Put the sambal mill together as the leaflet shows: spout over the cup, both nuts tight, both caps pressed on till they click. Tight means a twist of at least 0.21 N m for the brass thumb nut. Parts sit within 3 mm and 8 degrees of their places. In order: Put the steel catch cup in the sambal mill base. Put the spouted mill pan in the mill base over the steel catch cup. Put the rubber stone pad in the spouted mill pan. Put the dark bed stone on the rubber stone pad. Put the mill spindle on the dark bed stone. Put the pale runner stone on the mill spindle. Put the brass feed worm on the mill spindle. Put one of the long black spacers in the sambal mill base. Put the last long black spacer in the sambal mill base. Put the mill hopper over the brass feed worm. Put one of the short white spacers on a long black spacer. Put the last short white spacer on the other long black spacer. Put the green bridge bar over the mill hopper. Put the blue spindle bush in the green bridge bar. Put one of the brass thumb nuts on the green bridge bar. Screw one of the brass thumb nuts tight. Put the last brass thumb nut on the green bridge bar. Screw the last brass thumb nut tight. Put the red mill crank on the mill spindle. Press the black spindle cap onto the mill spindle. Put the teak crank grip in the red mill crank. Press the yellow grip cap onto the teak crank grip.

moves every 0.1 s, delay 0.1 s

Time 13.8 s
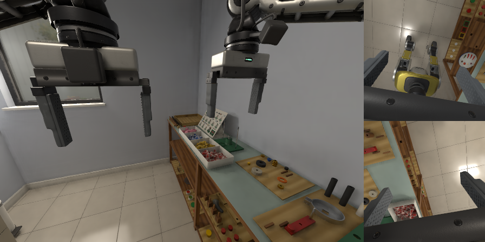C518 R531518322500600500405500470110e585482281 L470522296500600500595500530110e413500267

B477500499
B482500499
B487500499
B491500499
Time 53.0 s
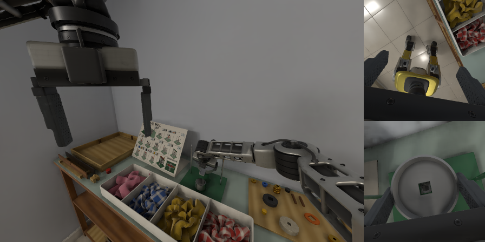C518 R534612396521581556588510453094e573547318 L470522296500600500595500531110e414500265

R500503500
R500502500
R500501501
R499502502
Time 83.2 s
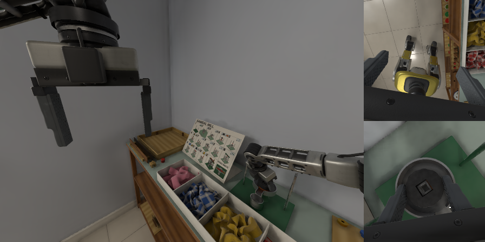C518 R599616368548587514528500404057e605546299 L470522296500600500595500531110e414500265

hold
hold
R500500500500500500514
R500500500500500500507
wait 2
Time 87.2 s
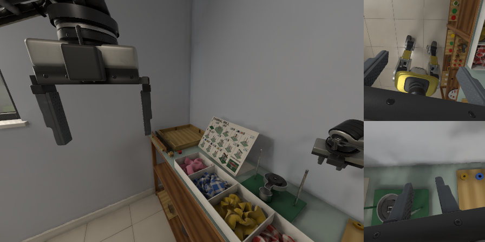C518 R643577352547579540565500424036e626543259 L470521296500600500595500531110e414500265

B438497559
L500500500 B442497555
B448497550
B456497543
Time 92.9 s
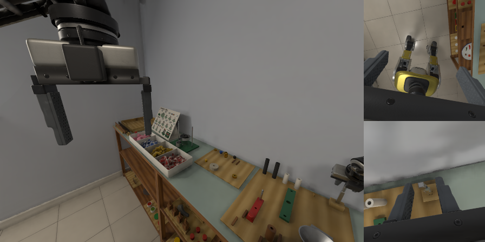C518 R677608357546579541567500425036e623543271 L470521296500600500595500530110e414500265

R500507501
R500504500
hold
hold
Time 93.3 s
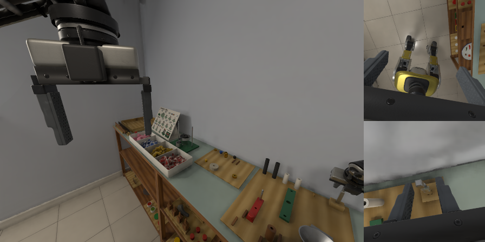C518 R677611357546579541567500426036e623543273 L470521296500600500595500530110e414500265

hold
R500500500501500499464
hold
R500500500500500500500
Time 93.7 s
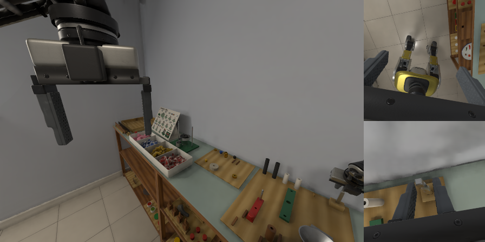C518 R677611357546578542567500426012e623543273 L470521296500600500595500531110e414500265

hold
R500493500
R500481500
R494472501
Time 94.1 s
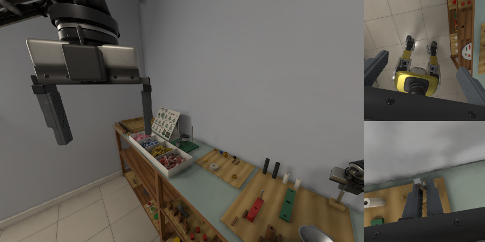C518 R677609357546579541567500426008e623543272 L470521296500600500595500531110e414500265

R483468504500498500500
R470473507
R458485510500498500500e502501493
R451494512500497500500e501502498
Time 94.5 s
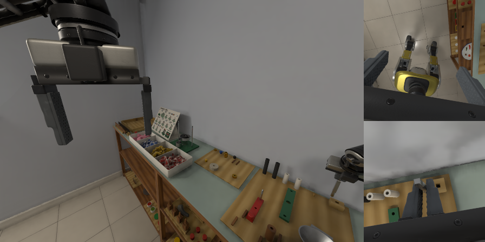C518 R667597359545579542568500427008e625541267 L470521296500600500595500531110e414499265

R449495511500497500500e500501502
R449494511
R450494511500498501500
R450495511500497501500
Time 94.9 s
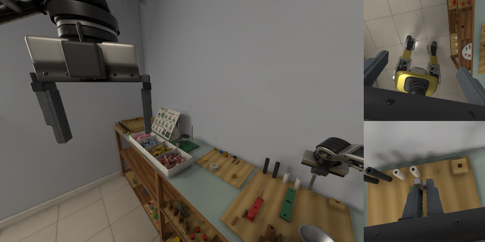C518 R644594363544578544571500429008e625541267 L470521296500600500595500530110e415499265

R449495511500497500500
R448495511500497500500
R448495511e491498522
R448494512500498500500e489495525 Le499498500
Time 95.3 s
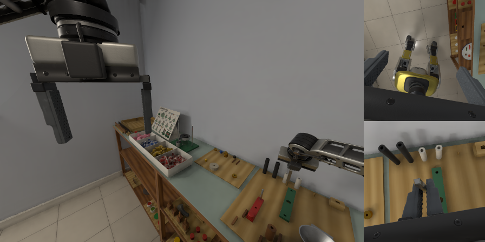C518 R622592368542579546574500432008e622542274 L470521296500600500595500530110e415499265

R449494512500497500500
R450493511500497500500
R449495510499497500500
R448495511
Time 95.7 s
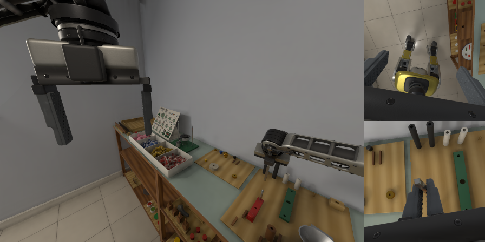C518 R599590373540579547576500435008e617541285 L470521296500600500595500531110e414499265

R448495511500498500500
R449494512500497501500
R450494511500497501500e473495528
R450495511500497500500e471495527
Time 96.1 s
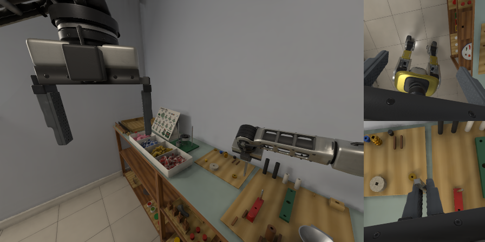C518 R576587378538579548579500438008e607540298 L470521296500600500595500530110e414499265

R450494511500497500500e468495526
R452495510500498500500e468496523
R456495510501498500500e467497521
R463496508500498500500
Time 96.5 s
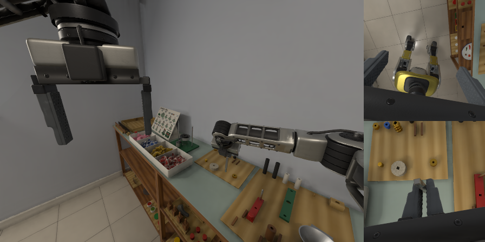C518 R554585382536579550581500441008e593537309 L470521296500600500595500531110e414499265

R472496506500498500500
R482497504
hold
R499500500
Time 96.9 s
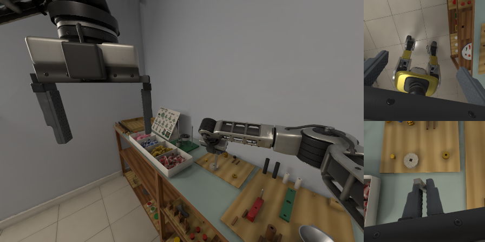C518 R543583384535579550582500443008e583536315 L470521296500600500595500531110e415499265

hold
hold
B502500502
B508500506
B517500513
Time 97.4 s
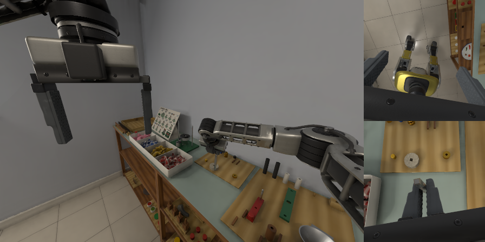C518 R543583384535579551582500443008e582536315 L470521296500600500595500530110e414499265

B527501520
B535501527
R498501501 B543501533
B549501538
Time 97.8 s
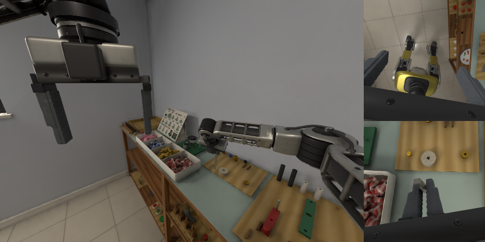C518 R543583384535579551582500443008e582536315 L470521296500600500595500531110e414499265

B555502542
R499500501 B560503546
L498500500 B563503549
B566503551
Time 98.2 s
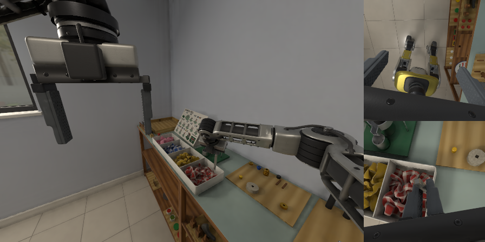C518 R543584384535579551582500443008e582536315 L470521296500600500595500531110e414499265

B567503552
B567503552
B566503552
B565503550
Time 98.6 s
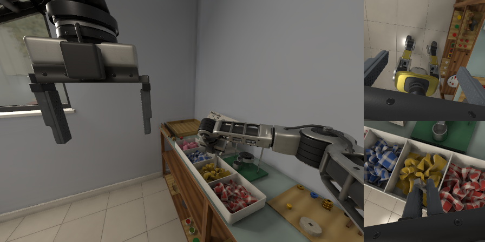C518 R543584384535579550582500443008e582536315 L470521296500600500595500531110e414499265

B561503547
B556503543
B550502539
B544501534
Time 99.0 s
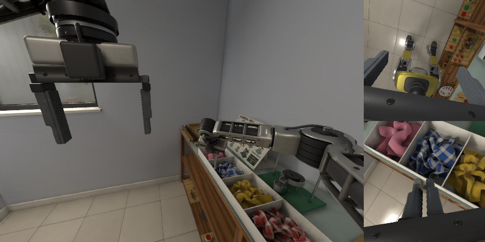C518 R543584384535579550582500443008e582536315 L470521296500600500595500531110e414499264

L501500499 B537501529
R501499499 B529501523
B520500516
R502499498 B512500509
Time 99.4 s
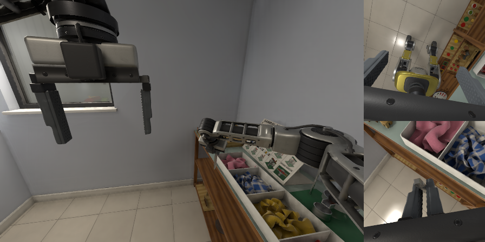C518 R543584384535579550582500443008e582536314 L470521296500600500595500531110e415499264

L502499499 B504500501
B502500492
R500499499 B505500481
B510500470
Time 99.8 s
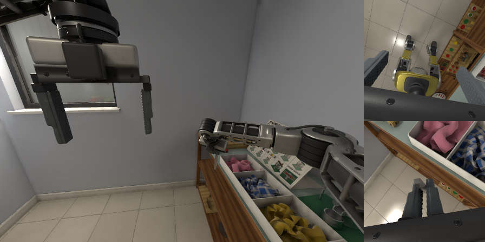C518 R543584384535579551582500443008e583536315 L470521296500600500595500530110e415499265

R501501501 B513499460
B516499452
B519499443
L501500500 B521499436
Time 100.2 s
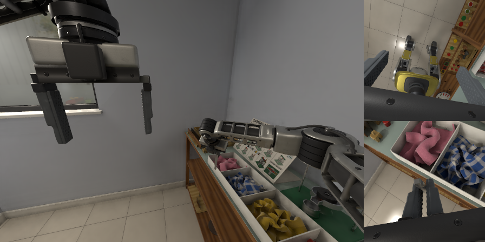C518 R544584384535579551582500443008e583536315 L470521296500600500595500530110e415499265

R500500501 B522499431
R501500500 B523499427
B524498424
B524498423
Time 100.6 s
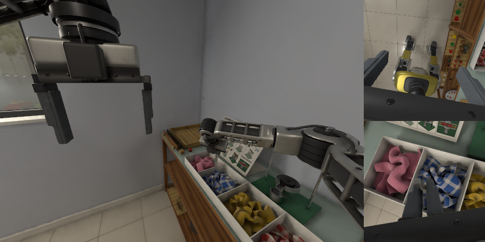C518 R544584384535579551582500443008e583536315 L471521296500600500595500530110e415499265

B524498423
B523498425
B522499430
B520499435
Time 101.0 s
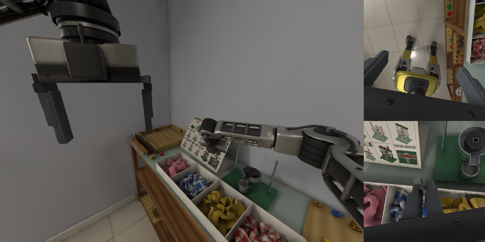C518 R544584384535579551582500443008e583536314 L471521296500600500595500530110e415499265

B519499441
B516499449
B513499458
R499499500 B510500468
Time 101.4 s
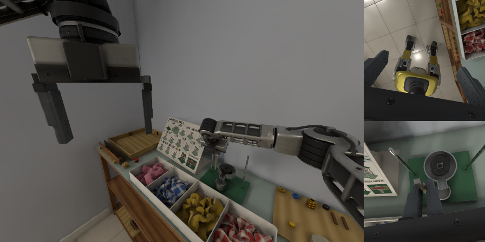C518 R544584384535579551582500443008e583536314 L471521296500600500595500531110e415499265

B507500479
B503500489
R498499499 L499500499
R499499499
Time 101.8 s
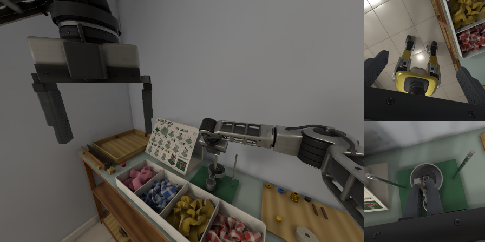C518 R544584384535579550582500443008e583536314 L471521296500600500595500530110e415499265

hold
hold
hold
hold
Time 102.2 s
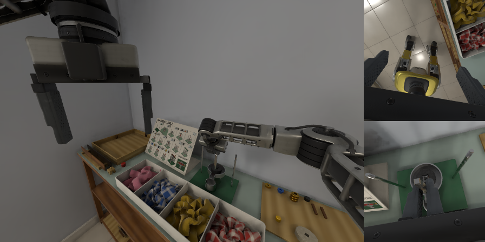C518 R543584384535579551582500443008e583536315 L470521296500600500595500530110e415499265

R501500501
R506500508500500502500
R511500515499500505500
R514500518499500507500
